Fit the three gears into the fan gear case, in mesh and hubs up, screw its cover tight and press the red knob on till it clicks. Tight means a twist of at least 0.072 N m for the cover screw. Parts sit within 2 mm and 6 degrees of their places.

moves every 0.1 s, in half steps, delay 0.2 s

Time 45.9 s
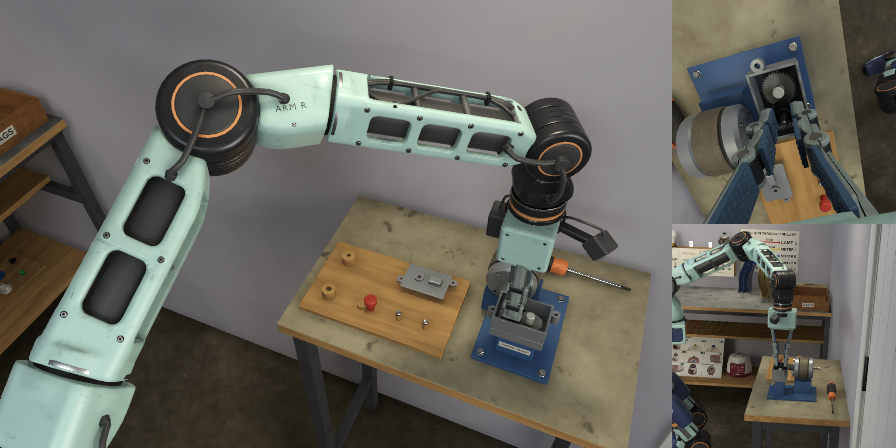C545 R549664371500600500456500410018e463577363

R475456531
R456472552
R439490569e448500521
R435510577
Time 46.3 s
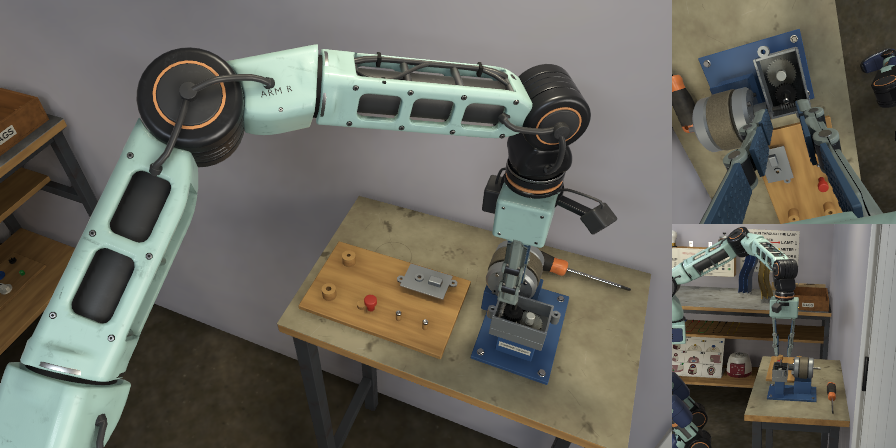C545 R546655374500600500456500410030e460573362

R437526575
R444548565
R455566554
R470574535
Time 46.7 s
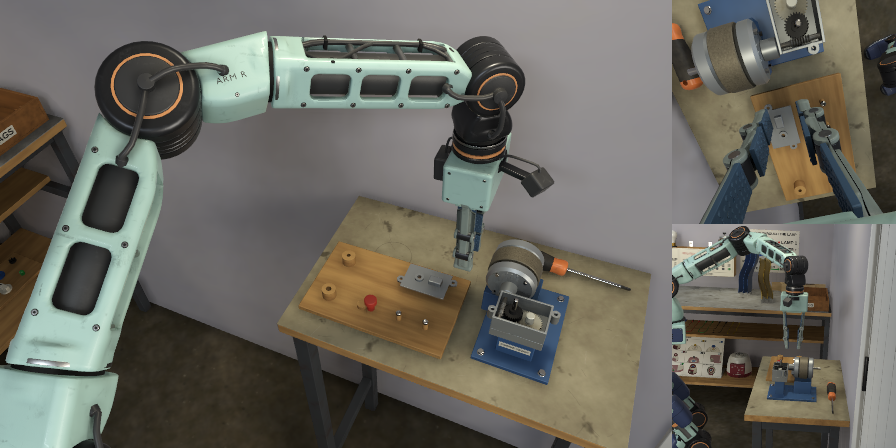C545 R533656389500600500456500410030e449574367

R484568518e490532518
R493552507
R497534503
R500516500
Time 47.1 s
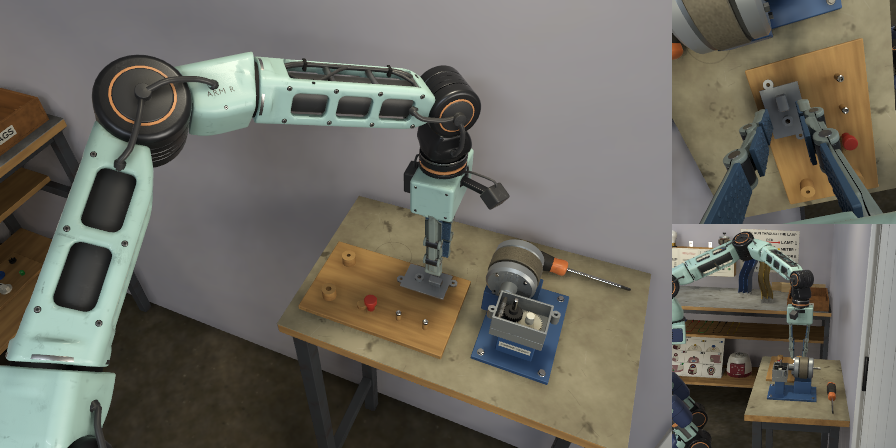C545 R525671397500600499456499410030e444580372

R500506500
hold
hold
R501512501
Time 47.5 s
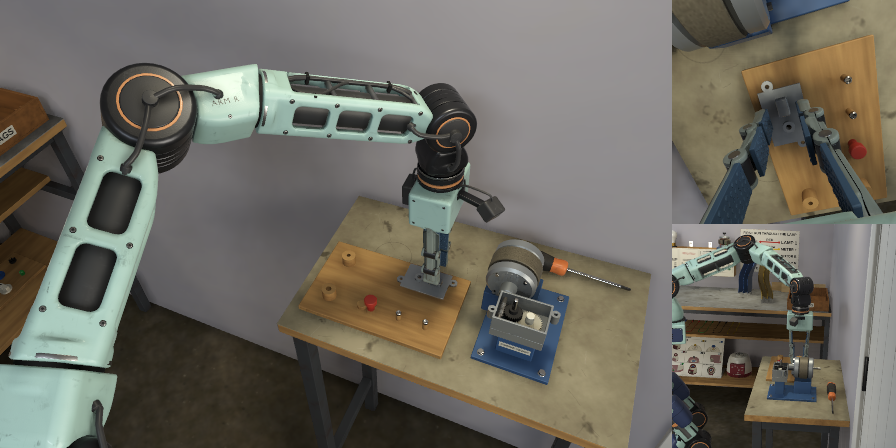C545 R525676398500600499456500410030e445582373

R501524501
R501528501
R500524500
R500518500
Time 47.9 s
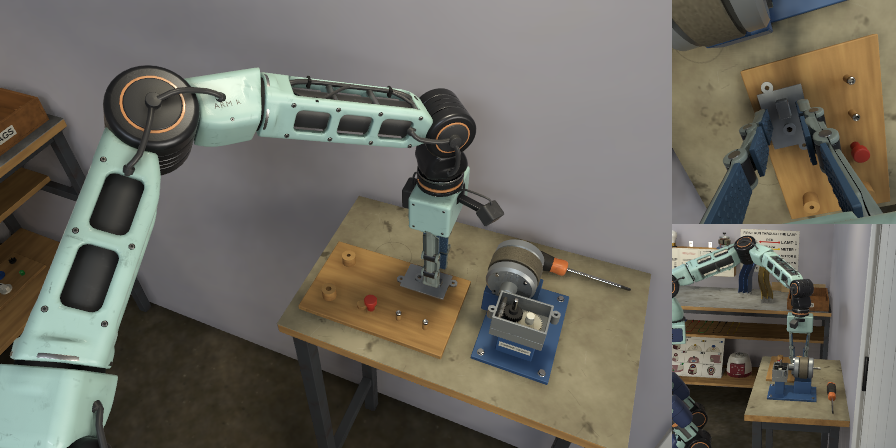C545 R525679398500600499456500410030e445583373

R500512500
R500506500
hold
hold
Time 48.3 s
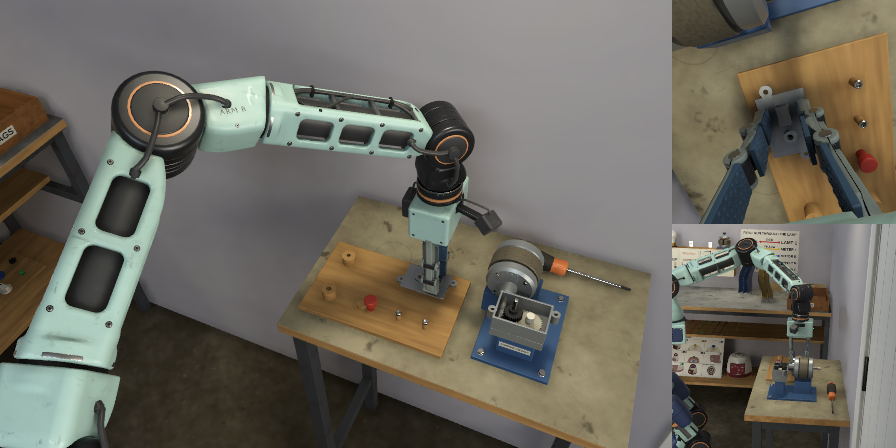C545 R525683398500600499456500410030e446585374

R500500500500500500470
hold
hold
hold
hold
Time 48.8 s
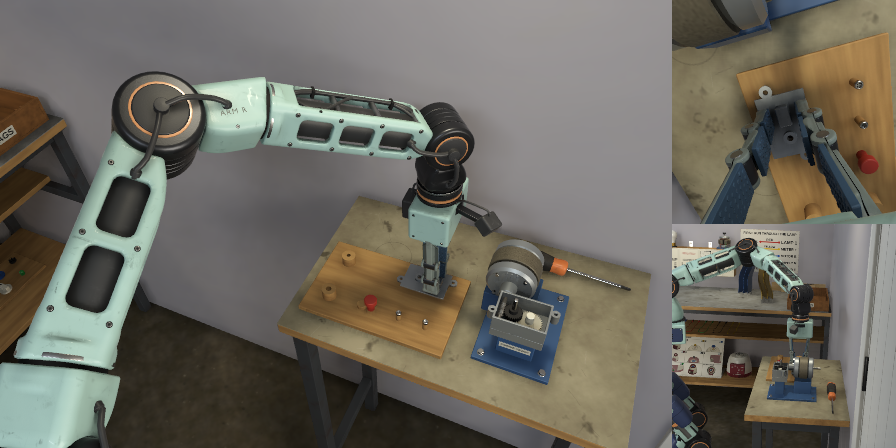C545 R525683398500600499456500410022e446585374

hold
hold
hold
hold
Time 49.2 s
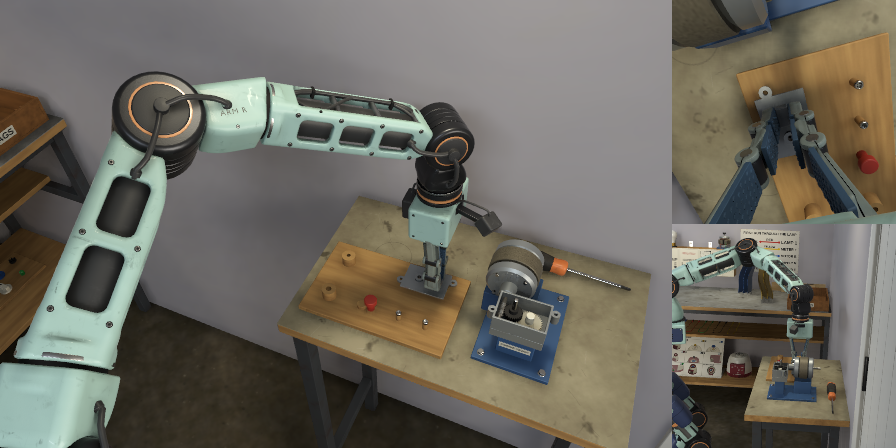C545 R525683398500600499456500410013e446585374

hold
R500494500
R499484499
R494464492
R491444483e482470490
R490422473e479458484
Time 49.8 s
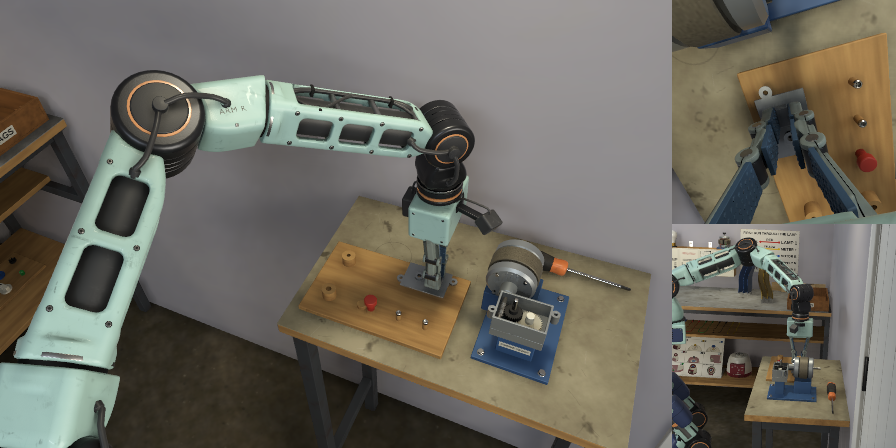C545 R525682398500600499456500410013e445584373

R494412466e483450477
R510404453e496450473
R527408445
R554430438
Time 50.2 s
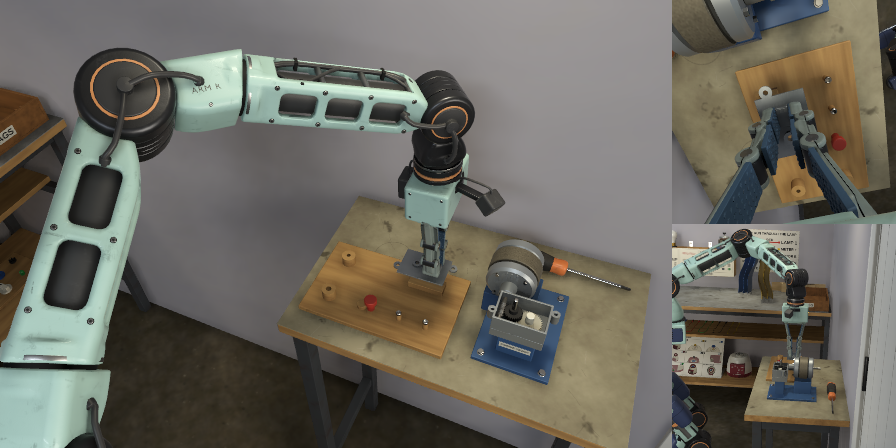C545 R524666393501600500456500410013e441575370

R578456433
R595480436
R596498440e585524483
R583512450
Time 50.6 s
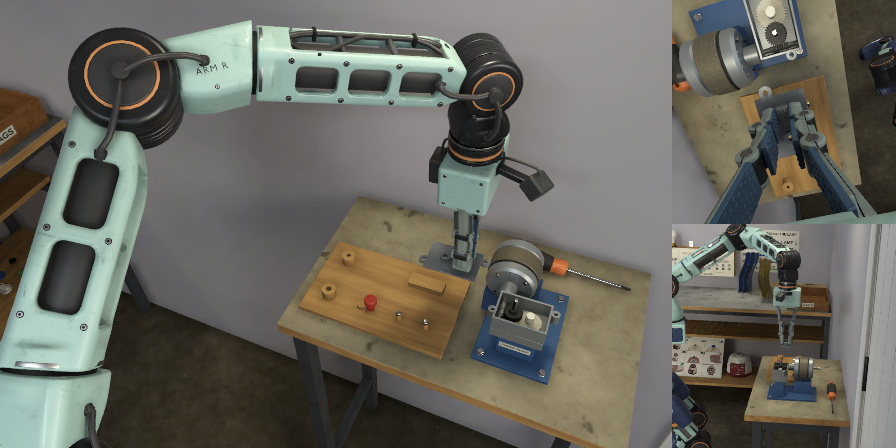C545 R534650380500600500456500410013e449568364

R568520460
R540524477
R517524491
R504516499
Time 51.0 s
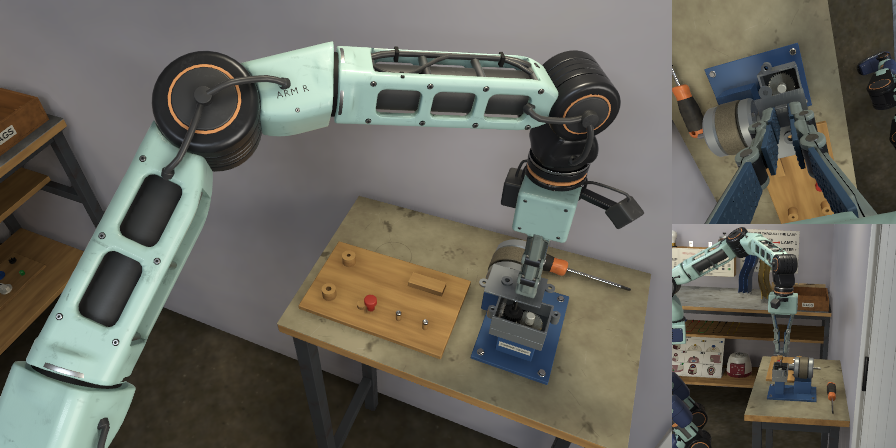C545 R553652369499600500456499410013e466574360

hold
hold
hold
hold
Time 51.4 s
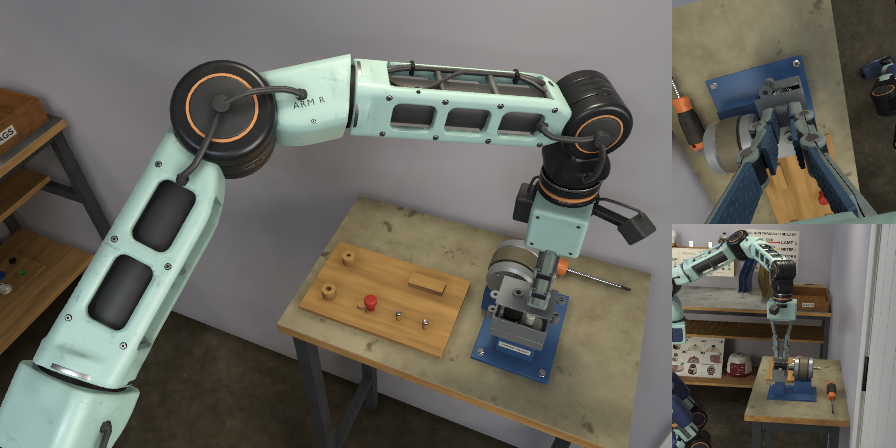C545 R555656368500600500456500410013e468575360

R500500500
R500504500
R499510499
R499510499500502500500
R499506501
R499506501
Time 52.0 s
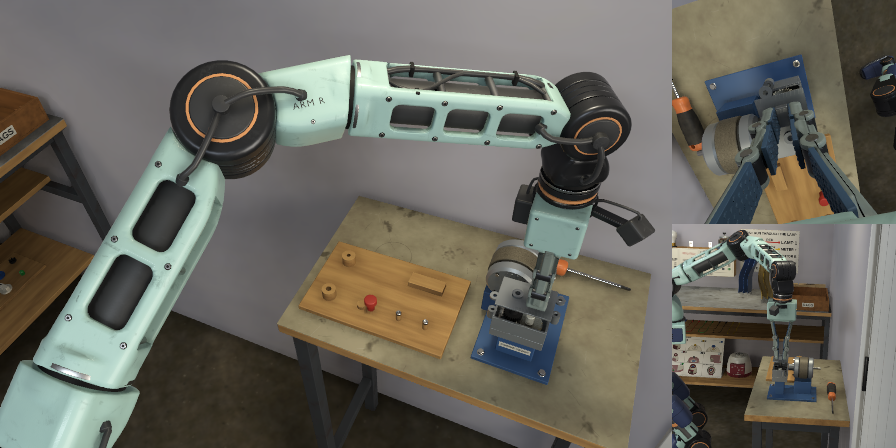C545 R555657367500600500456500410013e468576360

hold
R500504500
hold
R501504499
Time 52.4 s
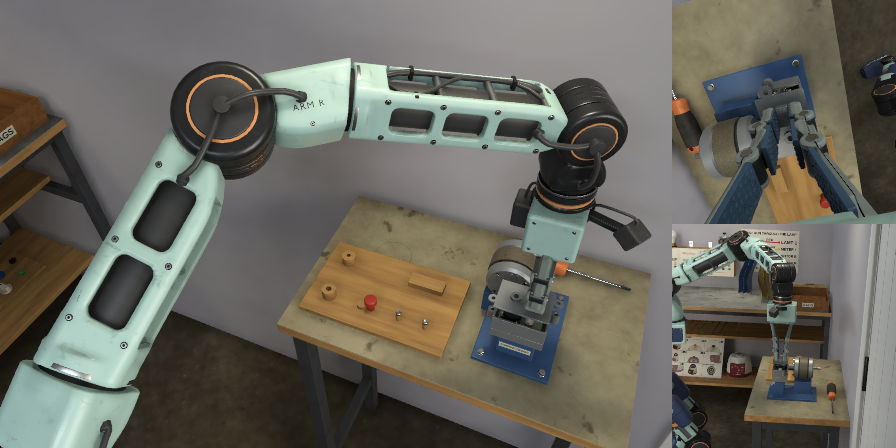C545 R555658368500600500455500410013e468576360

hold
R500506500
R499508501
R500512500
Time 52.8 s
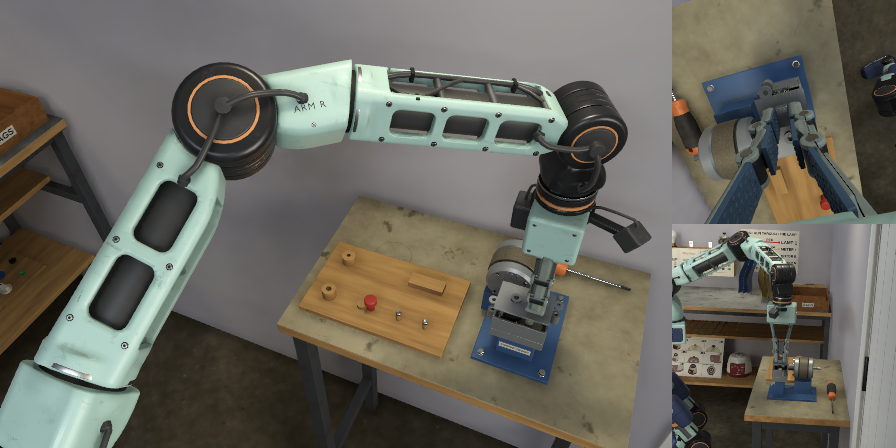C545 R555659367500600500455500410013e468576360

R500512500
R500512500
R500510500
R500510500
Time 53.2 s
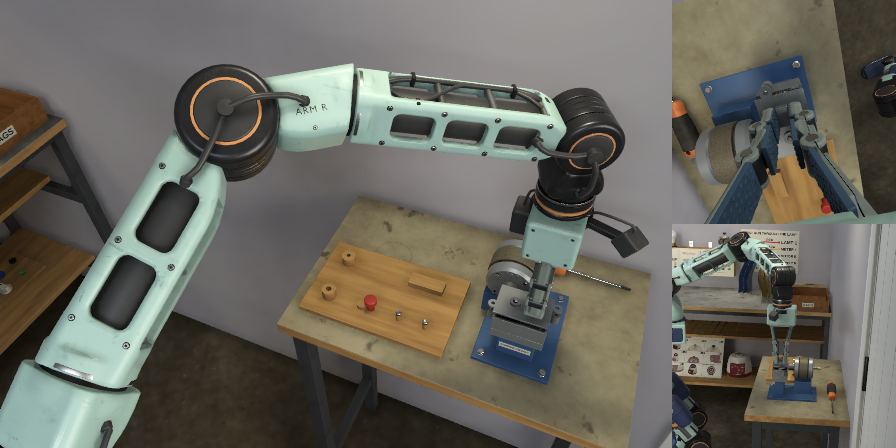C545 R555661367500600500455500410013e469577361

R500508500
R500506500
hold
hold
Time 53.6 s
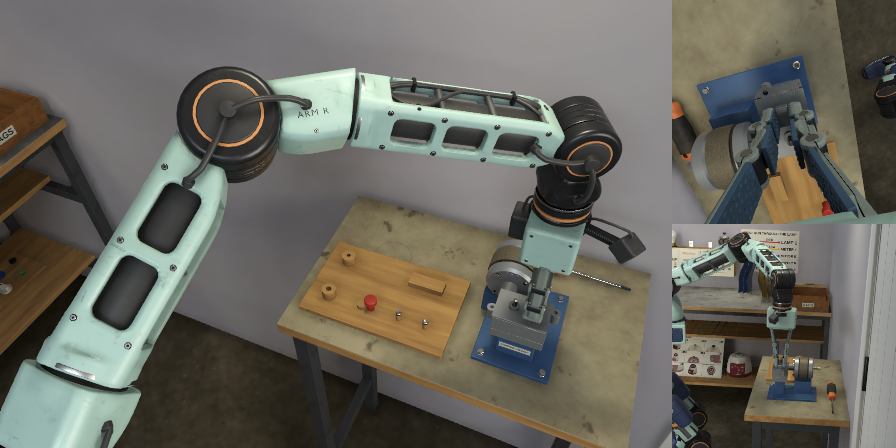C545 R555663367500600500455500410013e469578361

R500500500500500500515
R500500500500500500508
R500498500
hold
hold
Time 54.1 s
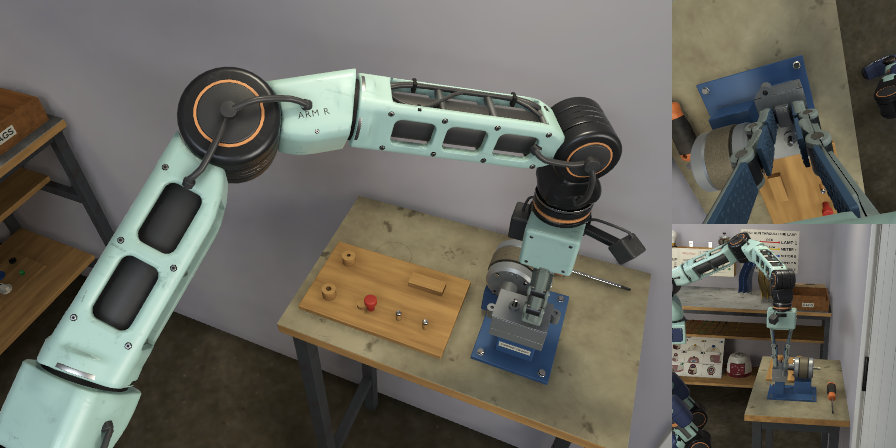C545 R555663367500600500455500410025e469578361

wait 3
R500492500
R500484500500500500503
R500474500
R496468501499496499497e492492500
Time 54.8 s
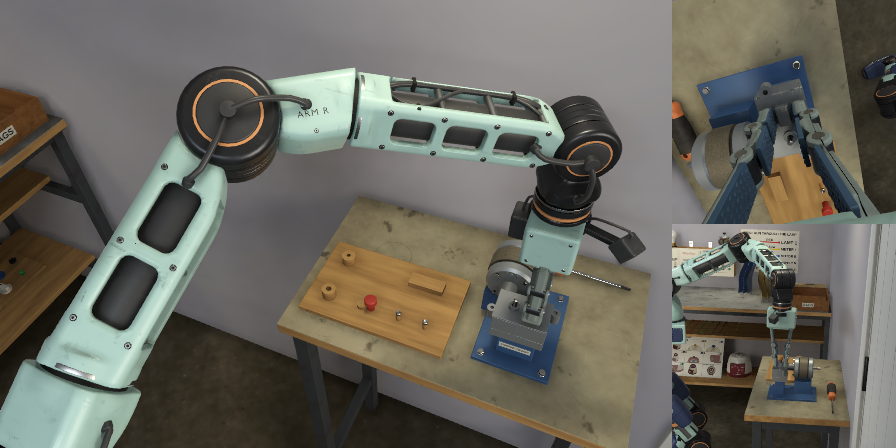C545 R555663367500600500455500410021e469577361

R477468509499482499500e475482503
R456474516499464501500e458470503
R439488521499444501500e449462503
R431504524499428501500e441460500
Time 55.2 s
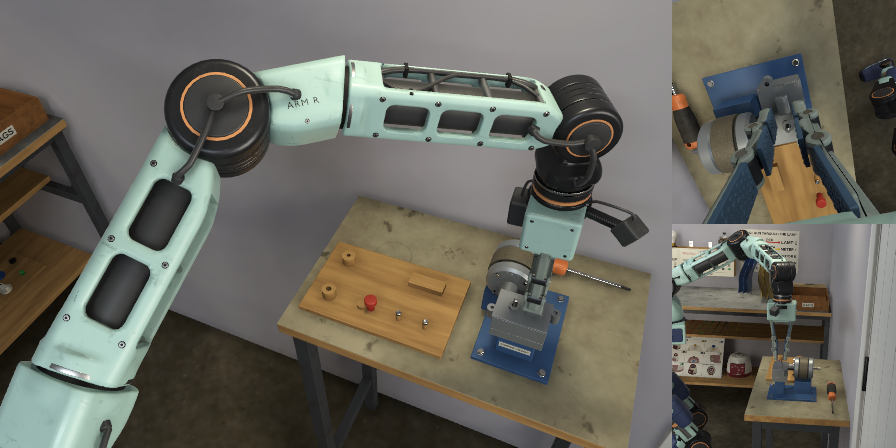C545 R553656368501600500461500408020e466574361

R428514524499420501500e443464497
R432516523499418501500
R436522521499418501500
R439530521497420500500
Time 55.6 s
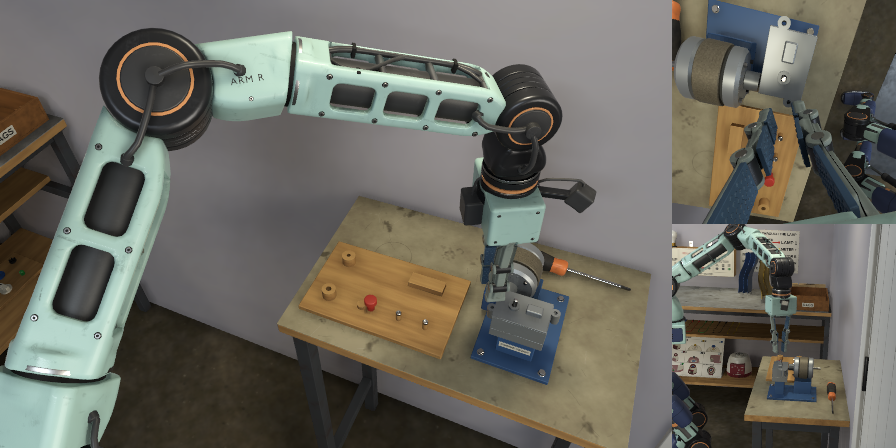C545 R538656373501600500510500401020e454566360

R443544520497418500500e473484493
R451554519499420501500e484492496
R465560513499434501500e499500501
R477562506499450501500e508506506
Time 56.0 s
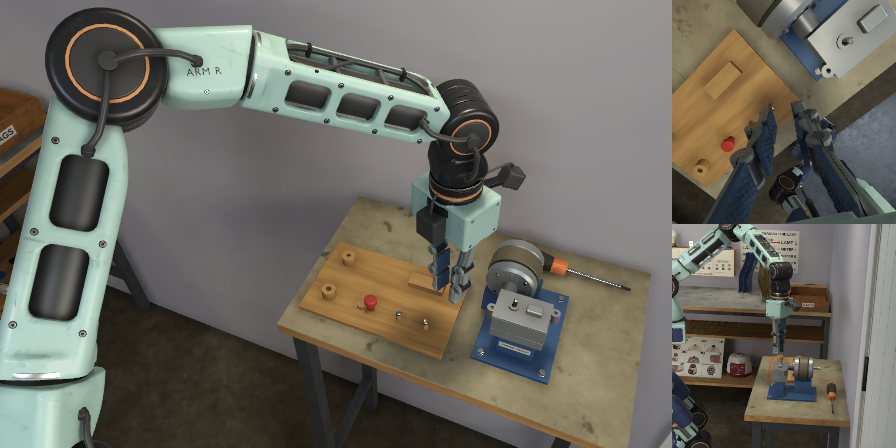C545 R525663377501600499567499426020e446560358

R489554503500472500500e511512508
R496538501
R497518500
hold
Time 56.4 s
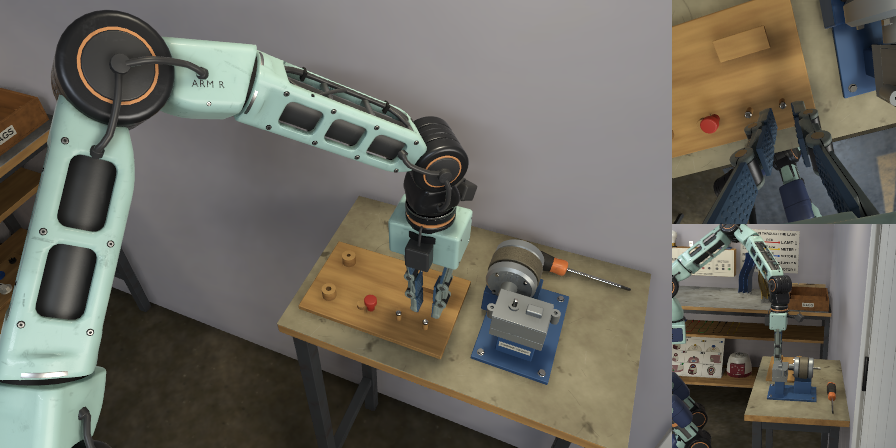C545 R519676379500600499590500456020e447561359

R500500500500500500500
hold
R500502500
R501510499
R500518497
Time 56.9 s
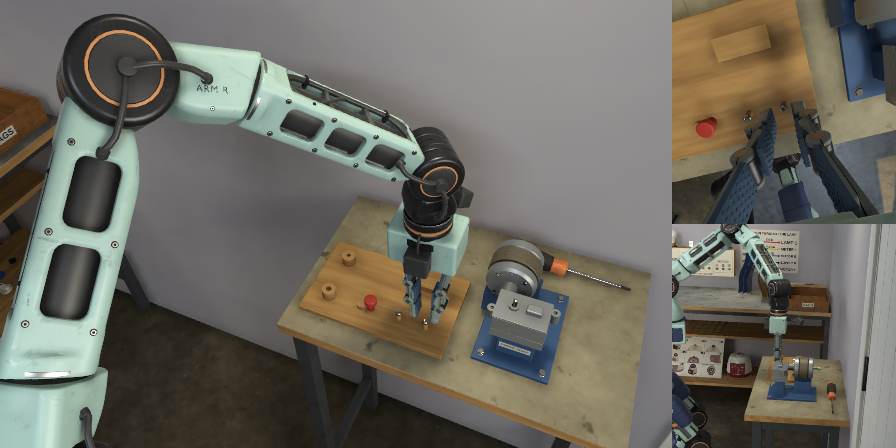C545 R519679379500600499590499456020e447562359

R500522497
R500520500
R499514501
R499510501
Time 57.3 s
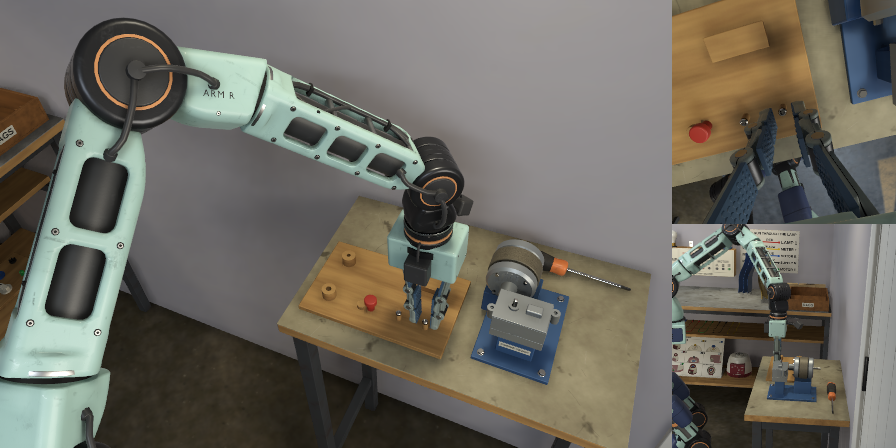C545 R519682378500600499590499456020e448563360

R500506500
hold
hold
R500500500500500500480
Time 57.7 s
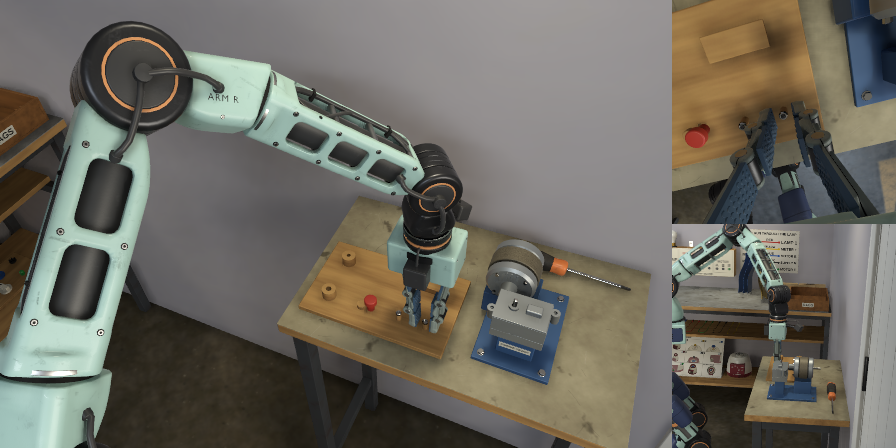C545 R519684379500600499590499456020e449564361

hold
hold
hold
hold
hold
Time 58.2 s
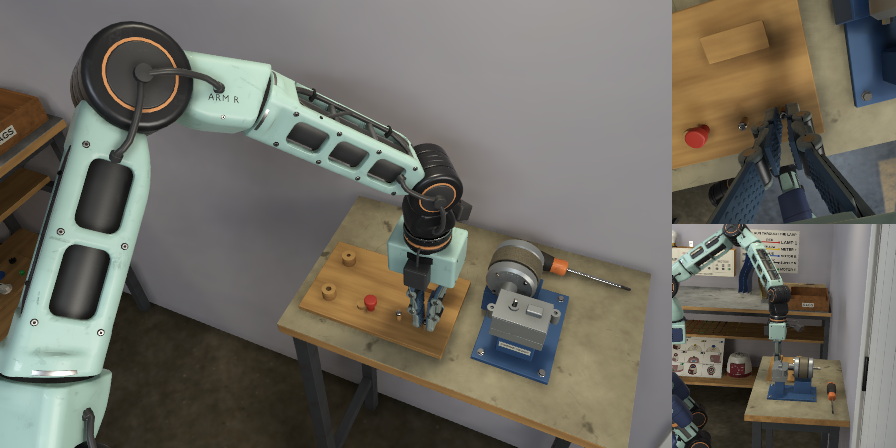C545 R519684379500600499590499456008e449564361

hold
hold
R500496500
R500492500
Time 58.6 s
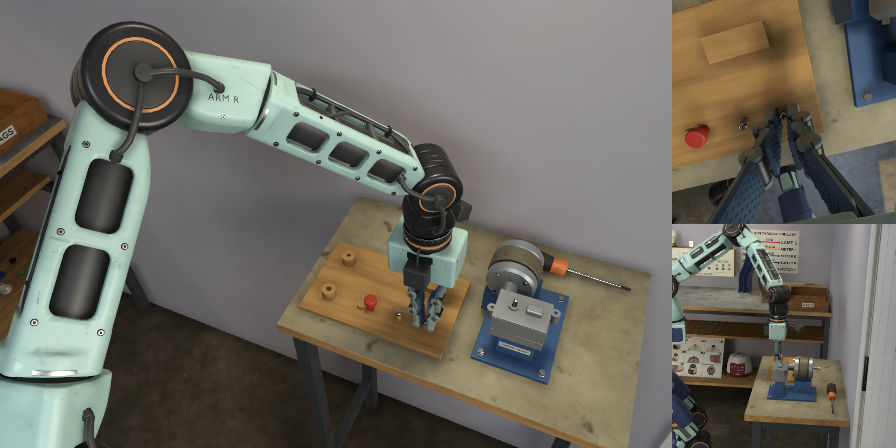C545 R519684379500600499590499456008e449564361

R500486500
R500478500
R500466500500492500500
R501454499500482500500
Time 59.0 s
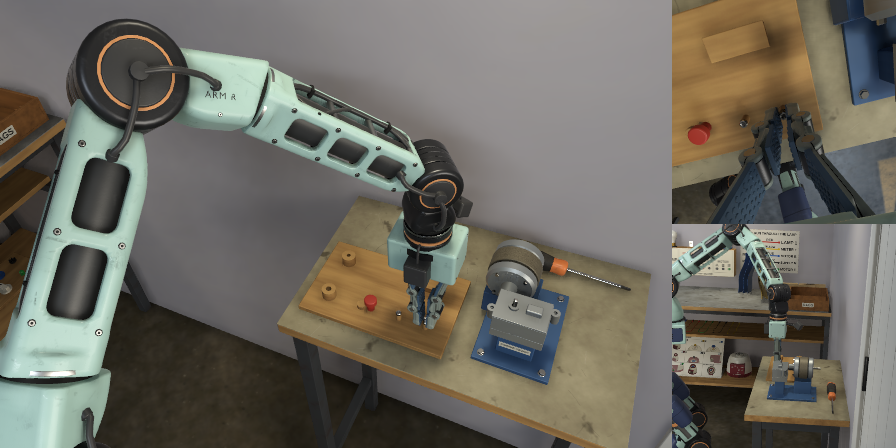C545 R519682379500600499590499456008e448564360

R503446500499464501500e493476479
R507444499499446501500e499474476
R508446497499436501500
R514446494500432500500
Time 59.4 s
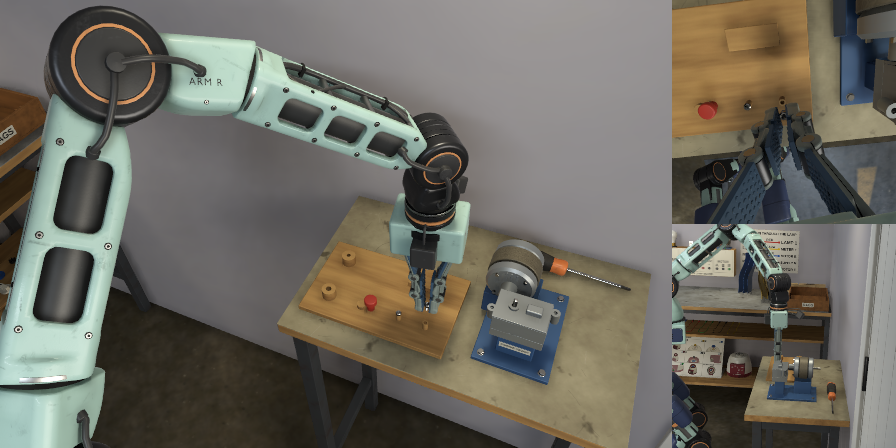C545 R519672379500600500597500476008e447559356

R520450494499428499500
R525456491497428500500
R534464489497428500500
R542474483500428500500e532496479
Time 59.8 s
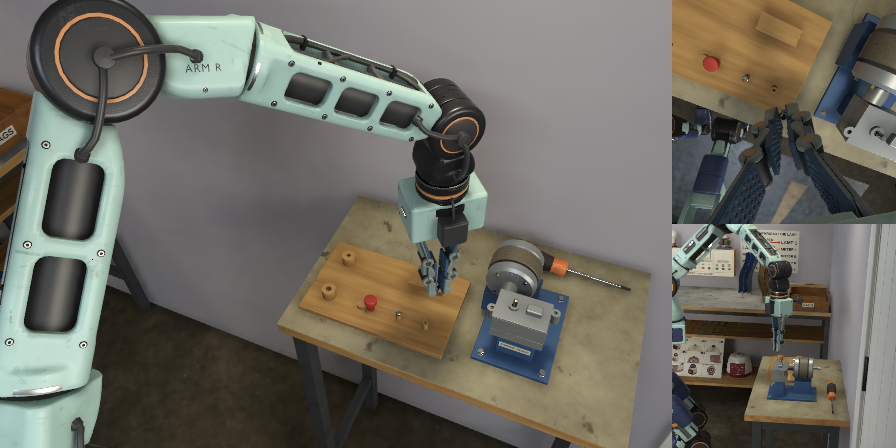C545 R523660377500600500596500528008e449552349

R551488480500428500500
R554500480500430500500
R552508481499440499500
R544512484499454499500
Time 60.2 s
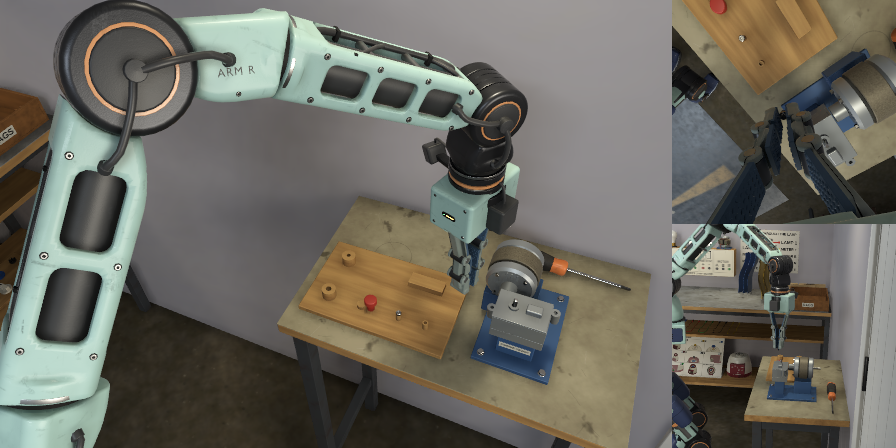C545 R533656374500600499567500574008e457551344

R528518489500476497500
R516522493501492499500
R506514497
hold
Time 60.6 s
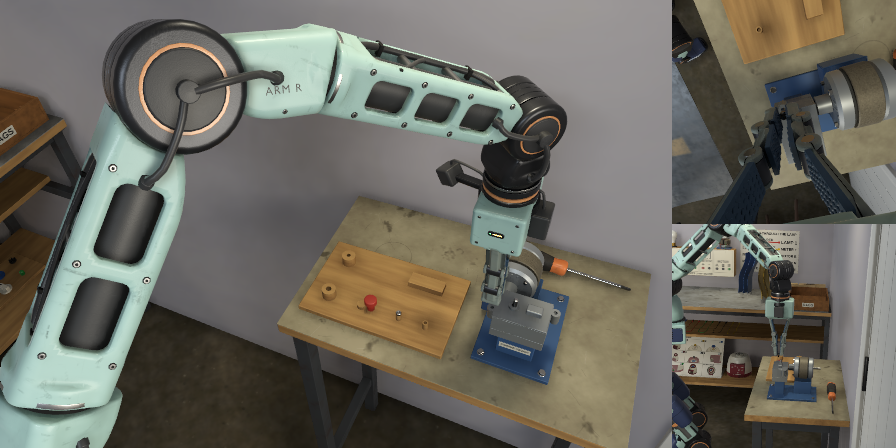C545 R541659371500600499544500590008e465554342

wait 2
R499502499
R500506497
R500510497
R500512497
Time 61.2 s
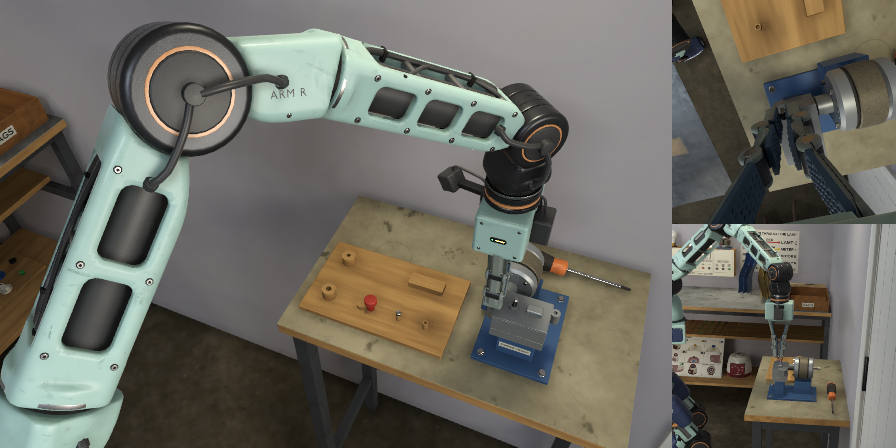C545 R541660371500600500544500590008e466555342

R500510500
R500510500
R500508500
hold
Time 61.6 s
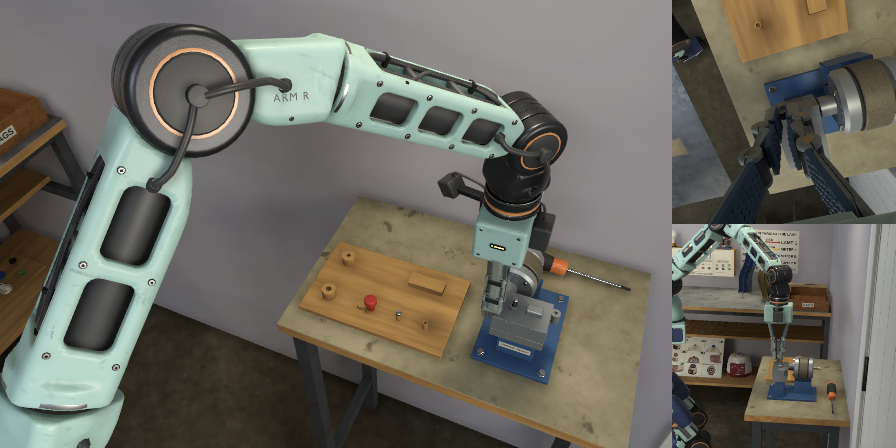C545 R541663370500600500544500590008e467555343

hold
R497502500500544500500e492510517
R499502501501588501500
R499502501501604501500
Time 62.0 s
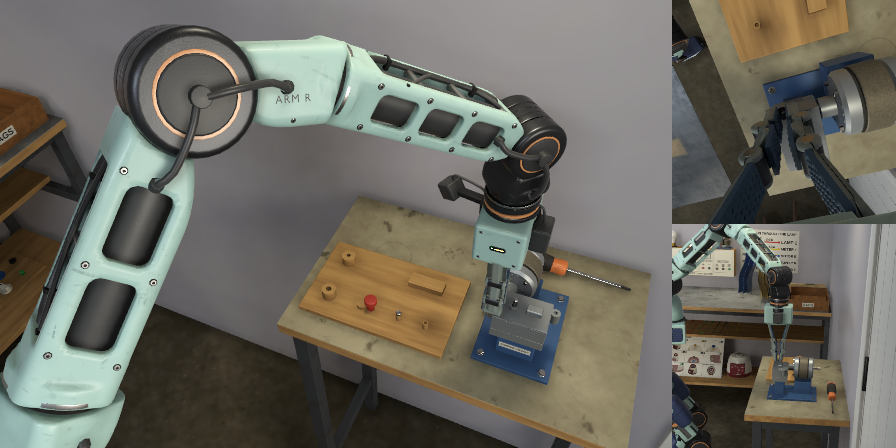C545 R541663370501600500544500590008e467556343

R500502500501606501500e486516531
R500502500501604501500
R499502501500606500500
R500502500501604499500e483522528
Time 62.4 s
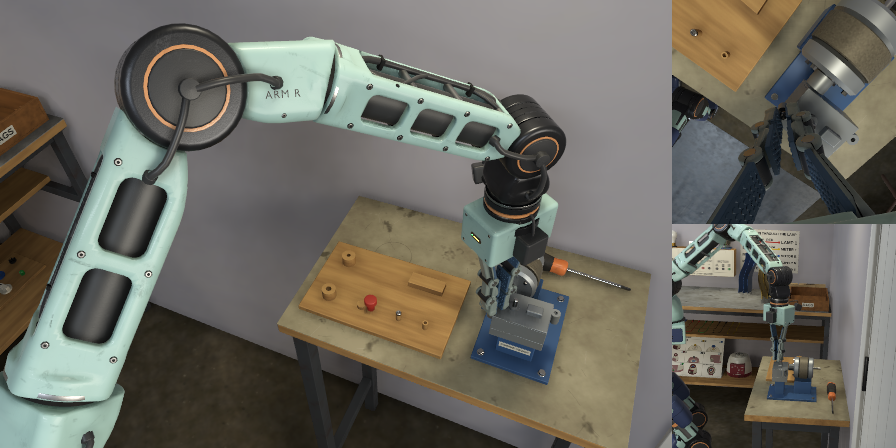C545 R541663370500600500593500538008e464559349

R500502500503606500500
R500502500501604501500
R500504500500606500500
R500504500501606499500e486526531
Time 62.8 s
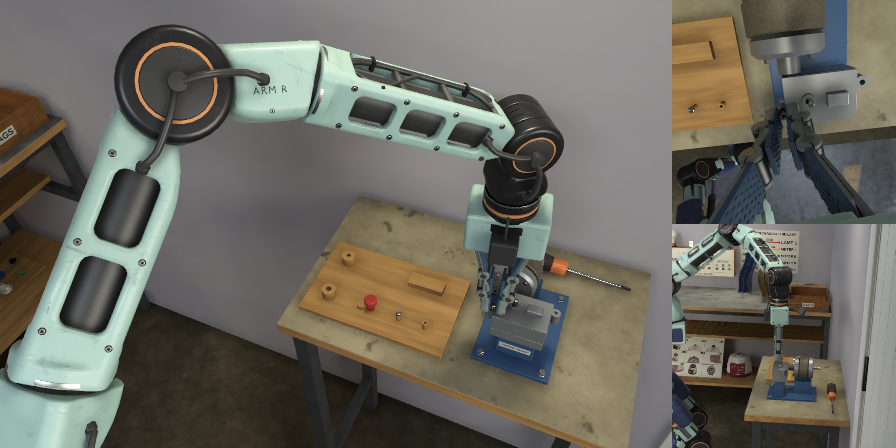C545 R541663370500600500592500460008e460563354

R500504500501606499500
R501504499500606500500
R501504499500590500514
R500504497500512500505e499508504
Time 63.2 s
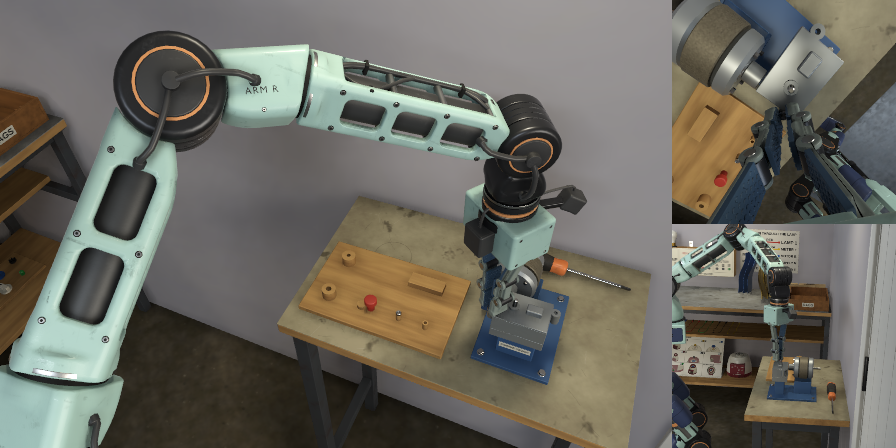C545 R541663370500600500535500406008e458568360

R501504499500426500500
R500500500499388501500
R500498500497382500500e513474476
R501498501499382499500
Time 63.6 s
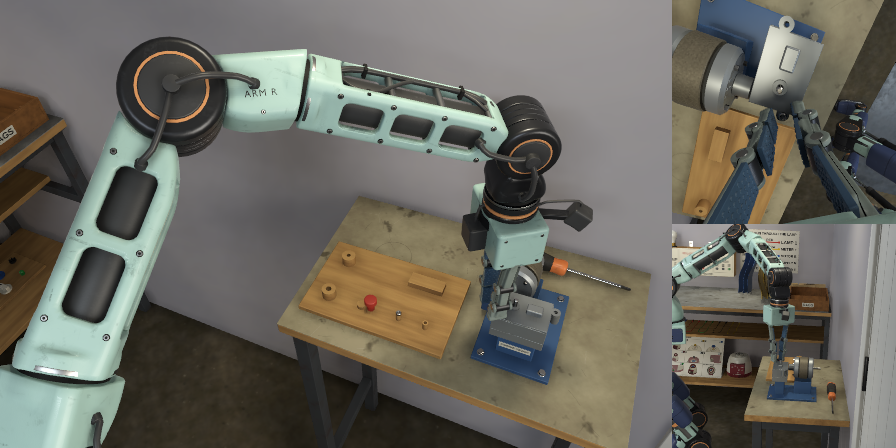C545 R541664370500600500525500403015e458569360

R501498501500382500500
R501498499499382501500e515478473
R500500500497384500500
R500500503499382499500
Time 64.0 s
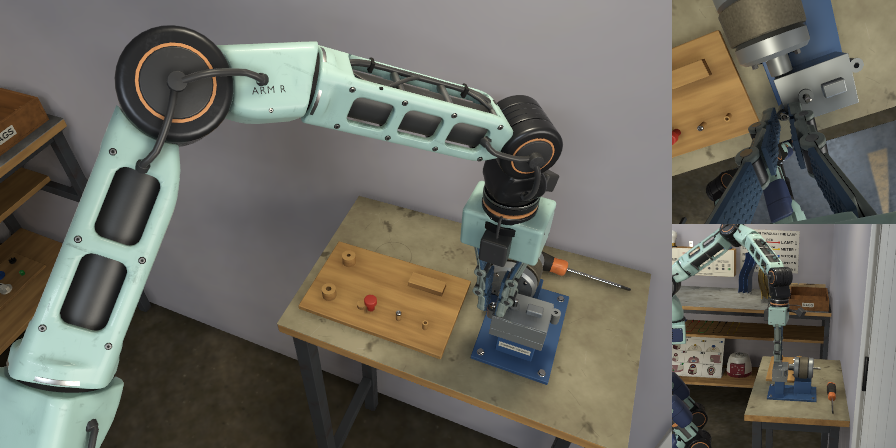C545 R541664370500600500592500460013e461562354

R500498500499382499500e514482472
R501498499497384500500
R500500500497382500500
R501500501500382500500e515486470
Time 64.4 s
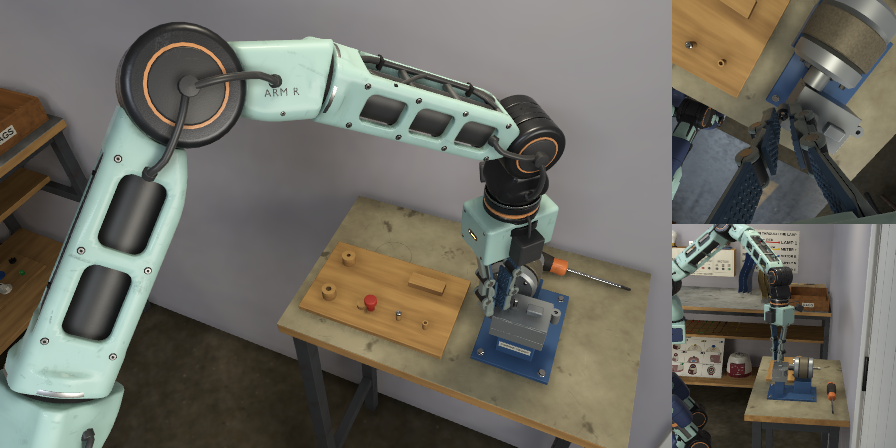C545 R541664370500600500589500546013e464558348

R500500500500390500500
R500502500499432499500
R500506500500476500500
hold
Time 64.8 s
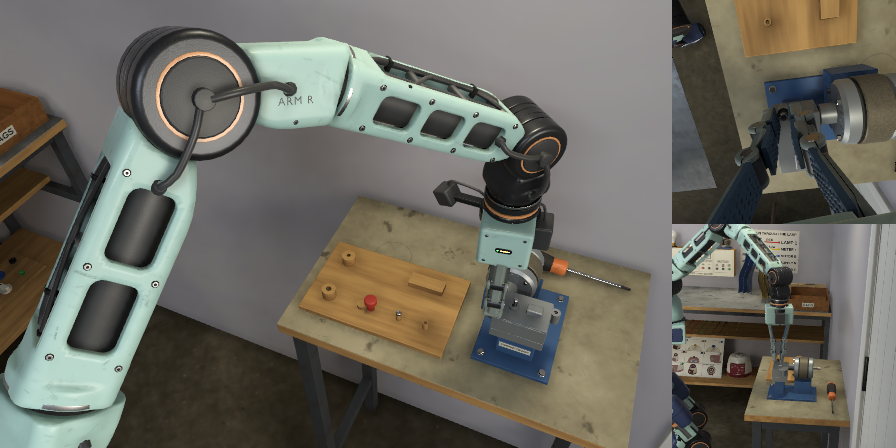C545 R541664370500600500521500598013e468555342

hold
R500500500
R500496500500510500487
R500496500500550500500
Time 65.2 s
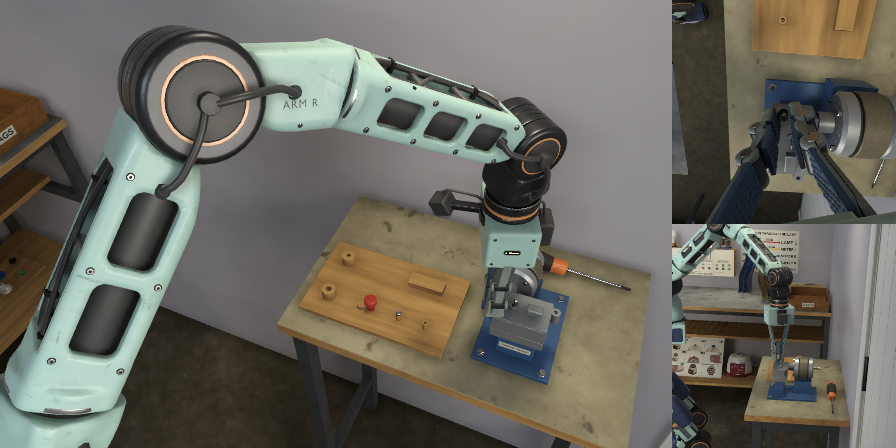C545 R541664370500600500511500599013e468555341

R500498500500594500500
R500500500501616499500e482514533
R500500500503618500500
R500500500503616500500
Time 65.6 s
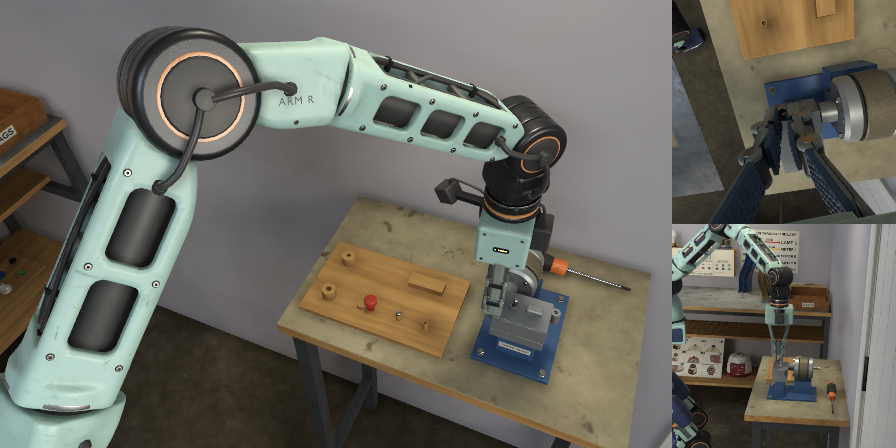C545 R541664370500600499546501589008e467556343

R499500499500618500500e482520533
R499500499500620500500
R499500499501618499500e483522534
R499500499503618500500
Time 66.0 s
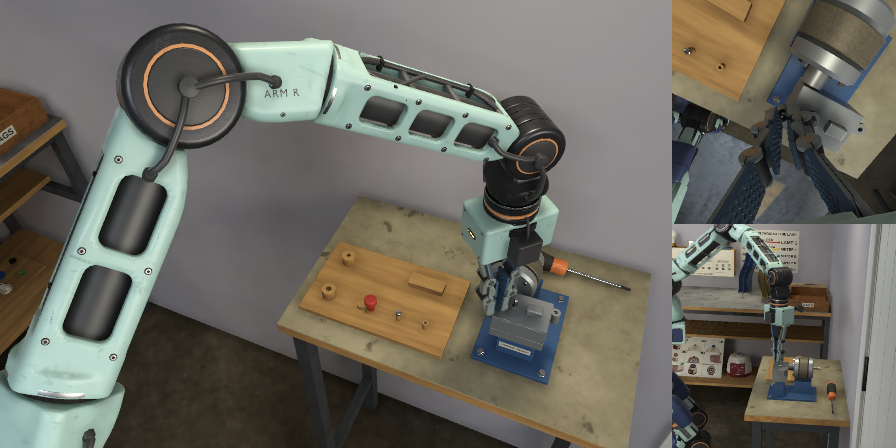C545 R541664370500600500598500520008e463560350

R499500499501618501500
R499500499501618501500e486530531
R499500499500620500500
R499502499500618500500
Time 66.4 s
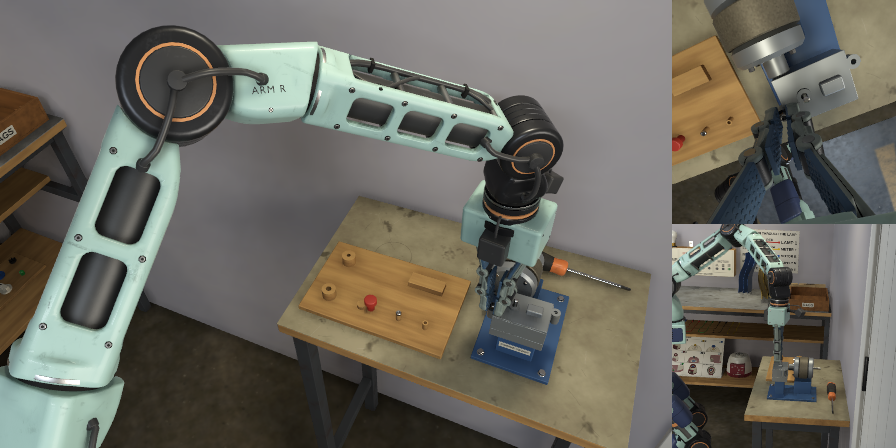C545 R541664371500600500577500436008e460564356

R499502499501600499514
R499500499500516500505e497506506
R499500499499430501500
R501500499497390500500
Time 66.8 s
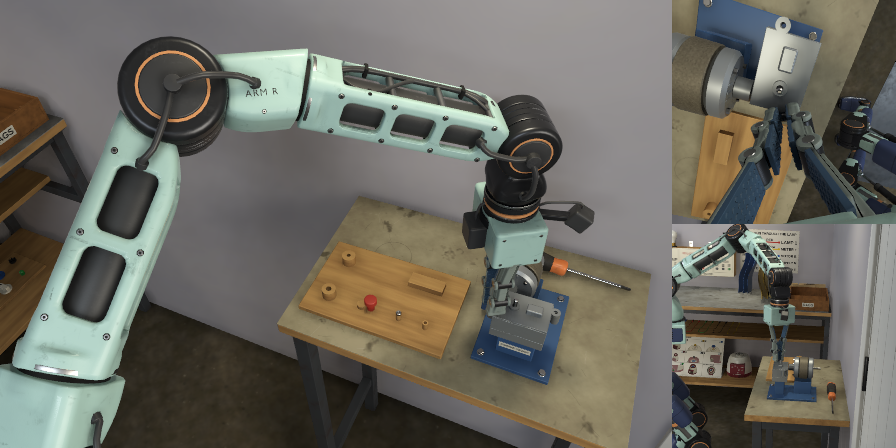C545 R541664370500600500502500400010e457570362

R503498500499380499500e511474475
R500498500499382501500
R500500500499382501500
R501498501499382499500e513476473
